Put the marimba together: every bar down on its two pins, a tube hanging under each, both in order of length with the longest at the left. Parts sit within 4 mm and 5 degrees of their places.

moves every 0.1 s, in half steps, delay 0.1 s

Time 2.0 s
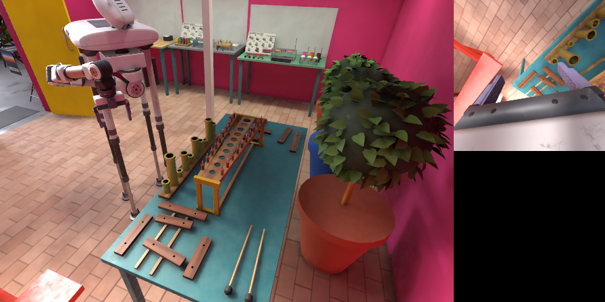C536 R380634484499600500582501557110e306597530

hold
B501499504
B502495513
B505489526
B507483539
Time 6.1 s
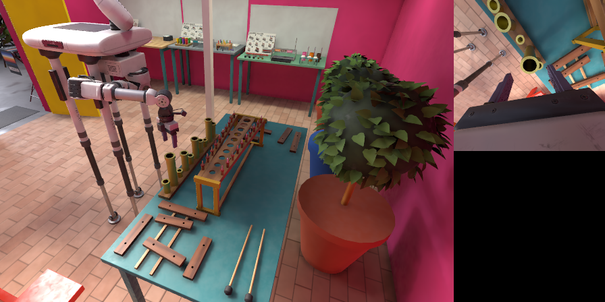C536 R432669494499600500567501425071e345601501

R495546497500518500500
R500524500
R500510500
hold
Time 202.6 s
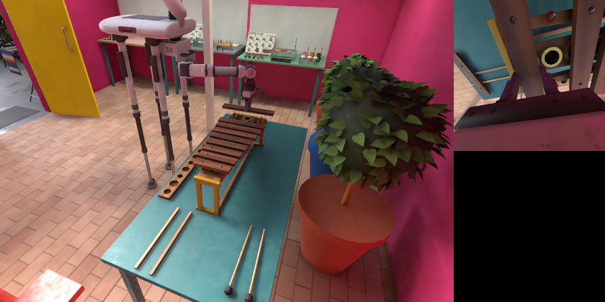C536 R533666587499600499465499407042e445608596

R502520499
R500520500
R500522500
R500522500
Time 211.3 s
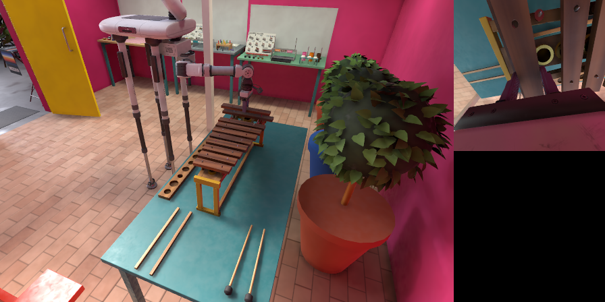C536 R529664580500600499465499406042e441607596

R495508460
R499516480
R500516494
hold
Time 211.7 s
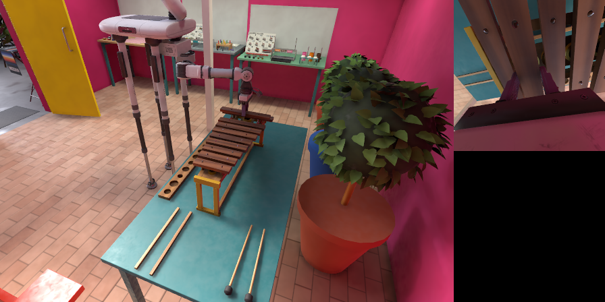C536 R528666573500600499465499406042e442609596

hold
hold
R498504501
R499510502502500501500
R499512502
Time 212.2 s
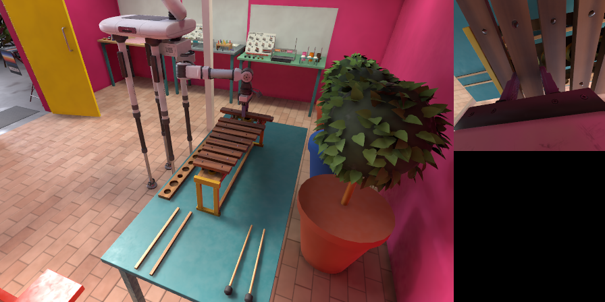C536 R528666573500600499465499406042e441609596

R501512502
R500512500
R500514500
R500516500
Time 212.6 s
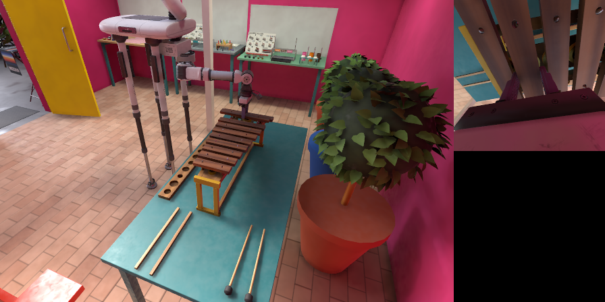C536 R528669573499600500465499406042e442611595

R500520500
R500520500
R500520500
R500512500
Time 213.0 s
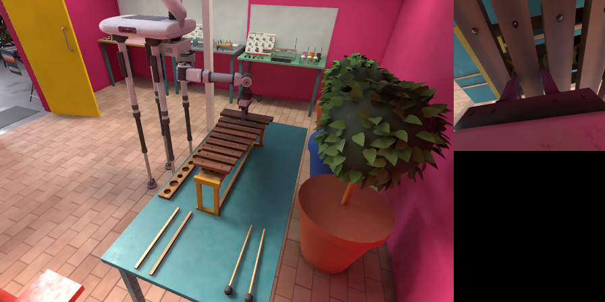C536 R528673573499600500465499406042e442613595

hold
hold
R500500500500500500514
R500500500500500500508
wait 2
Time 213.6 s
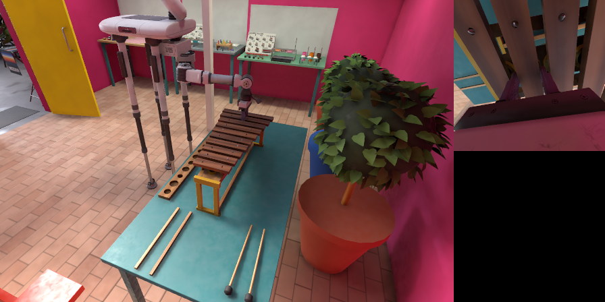C536 R528675573499600500465499406042e441614595

hold
hold
R500496500
R500480500
R500462500
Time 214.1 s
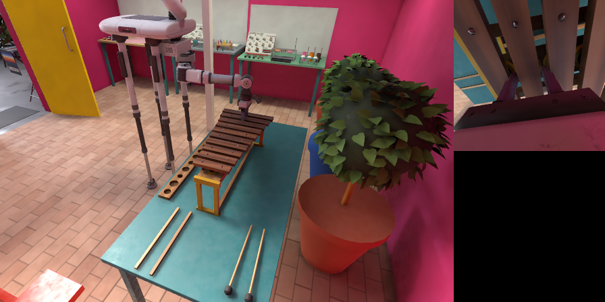C536 R528674573499600500465499406050e442614595

R498440501
R495424503500500500531
R481418507
R466424511
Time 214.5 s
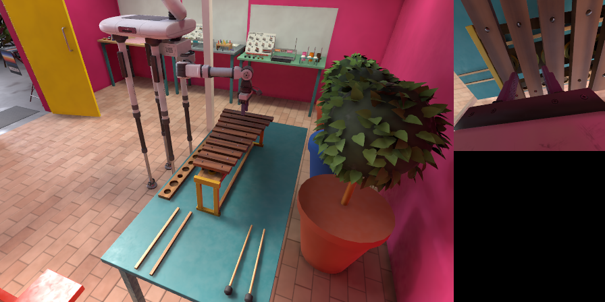C536 R527661573499600499465499406050e441608596

R441440520
R420456528
R407472533
R402482535
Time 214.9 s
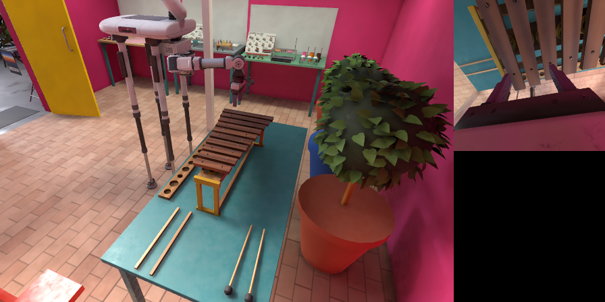C536 R514650578499600499465499406081e430601598

R400490537
R402490537
R406490534
R413492532
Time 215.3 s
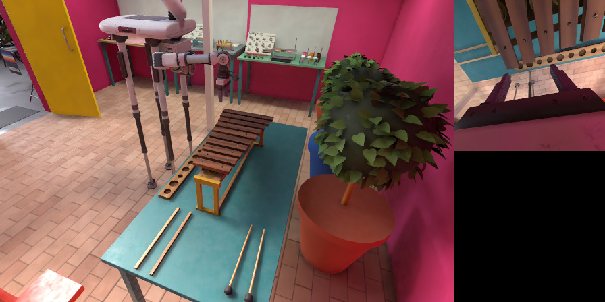C536 R494647586499600499465499406081e409598601

R432494525500500500500
R455496516
R477498508
hold
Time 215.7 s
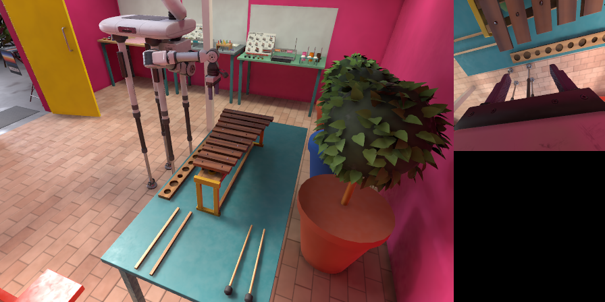C536 R481646590500600499465499406081e395597607

hold
hold
hold
hold
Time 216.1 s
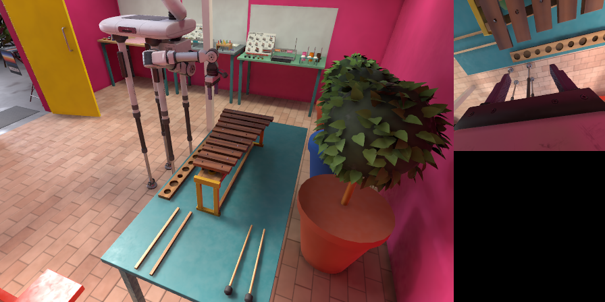C536 R481646591499600499465499406081e394597607

hold
hold
hold
hold
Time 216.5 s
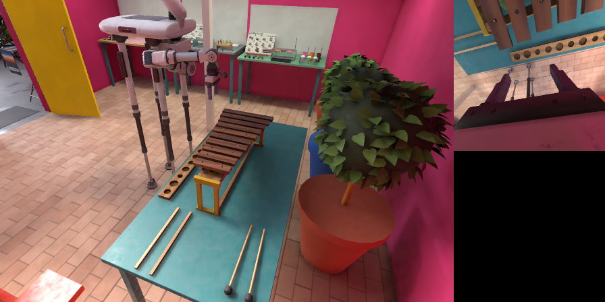C536 R481646591499600499465499406081e394597607

hold
hold
hold
hold
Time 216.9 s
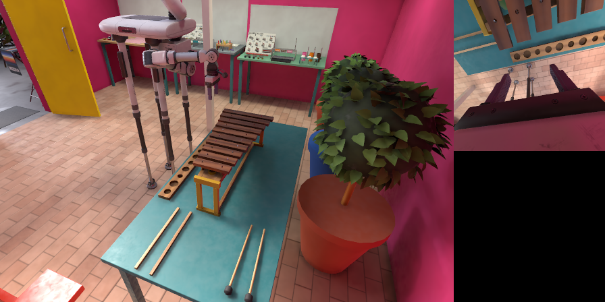C536 R481646591499600499465499406081e394597607

done
